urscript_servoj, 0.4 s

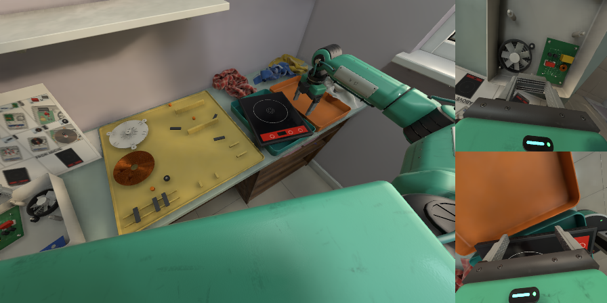R joints 68 61 -65 86 -101 94 108, 618 -469 886, 0 0 -100, -100 -7 0, 100. L joints 75 101 -81 105 -88 83 -141, 385 641 909, 1 -1 -100, -58 82 -1, 57. Torso joints 580. Base. Camera 123 -13 1358, 54 -11 -83, -20 -98 0
servoj([1.1837, 1.0675, -1.1328, 1.5051, -1.7580, 1.6474, 1.8905]) # right
rq_move(23) # right
servoj([1.3076, 1.7715, -1.4128, 1.8342, -1.5413, 1.4524, -2.4622]) # left
rq_move(122) # left
set_torso([0.580])
set_base([0.000, 0.000, 0.0000])

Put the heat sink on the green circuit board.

servoj([1.1846, 1.0663, -1.1330, 1.5032, -1.7582, 1.6484, 1.8899]) # right
servoj([1.2840, 1.8299, -1.4875, 1.7487, -1.5287, 1.3563, -2.6592]) # left
rq_move(145) # left
set_base([0.000, 0.000, 0.0004])
